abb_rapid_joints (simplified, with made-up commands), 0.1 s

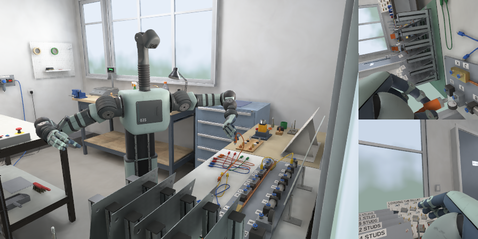R joints 144 123 59 120 35 -11 -52, 447 -390 322, 56 72 -41, 81 -37 45, 81, tips 13 -10 103, 18 89 104, 3 90 105, -11 90 102. L joints 146 94 48 128 44 1 -141, 477 310 255, 71 19 -68, -29 95 -5, 3, tips 18 -27 104, 20 -48 105, 6 -38 53, -8 -36 46. Torso joints 791. Base. Camera 1384 -378 632, -89 39 -25, 40 91 -1
T_ROB_R: MoveAbsJ [144.2,123.0,59.3,119.8,34.9,-11.2,-52.4], v10, fine, tool0;
T_ROB_R: g_MoveTo 80.6;
T_ROB_R: Set_thumb [12.5,-10.3,103.3];
T_ROB_R: Set_index [17.7,89.0,104.3];
T_ROB_R: Set_middle [3.3,89.6,105.3];
T_ROB_R: Set_ring [-10.5,89.9,102.2];
T_ROB_L: MoveAbsJ [146.1,94.1,48.2,128.3,44.5,1.3,-141.1], v10, fine, tool0;
T_ROB_L: g_MoveTo 2.8;
T_ROB_L: Set_thumb [18.0,-27.3,104.4];
T_ROB_L: Set_index [19.8,-47.7,105.4];
T_ROB_L: Set_middle [5.8,-37.9,52.7];
T_ROB_L: Set_ring [-8.2,-35.7,46.5];
Set_torso [790.9];
Set_base [0.0,0.0,0.0];

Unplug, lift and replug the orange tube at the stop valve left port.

T_ROB_R: MoveAbsJ [144.2,123.1,59.4,119.8,34.9,-11.3,-52.3], v10, fine, tool0;
T_ROB_L: MoveAbsJ [138.7,84.9,40.2,121.4,29.6,5.5,-143.3], v400, fine, tool0;
T_ROB_L: g_MoveTo 0.0;
T_ROB_L: Set_thumb [20.2,-45.0,98.1];
T_ROB_L: Set_index [16.4,-30.7,97.4];
T_ROB_L: Set_middle [5.8,-37.9,52.6];
T_ROB_L: Set_ring [-8.2,-35.8,46.4];
